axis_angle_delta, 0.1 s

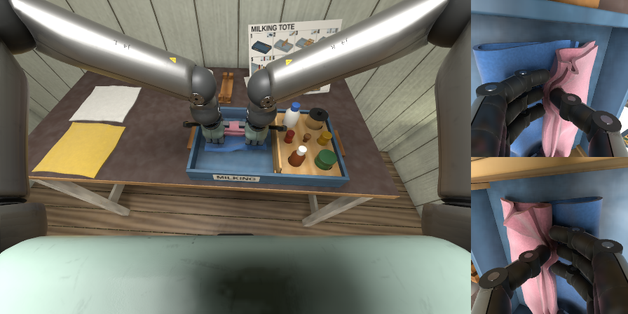R 540 -71 860, 42 -2 -91, -90 5 -42, 5, tips 0 -8 143, 23 9 145, 0 15 147, -23 7 145. L 549 70 861, 43 -3 -90, 90 -6 43, 5, tips 0 9 143, 23 -9 145, 0 -14 146, -23 -10 145. Base. Head 0 58. Camera 124 0 1367, 53 0 -85, 0 -100 0

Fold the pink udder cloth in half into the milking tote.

right position: -0.7 0.0 0.0; rotation: -0.01 -1.00 0.02 1.0; gripper: 0.0; thumb: 0.0 0.7 -0.3; index: 0.0 -0.1 0.0; middle: 0.0 -0.6 -0.2; ring: 0.0 0.0 -0.1
left position: -0.8 0.0 -0.2; rotation: -0.29 -0.86 0.43 1.2; gripper: 0.0; thumb: 0.0 -0.6 -0.3; index: 0.0 0.1 -0.1; middle: 0.0 0.5 -0.2; ring: 0.0 0.2 -0.1
base: 0.0 0.0 0.0
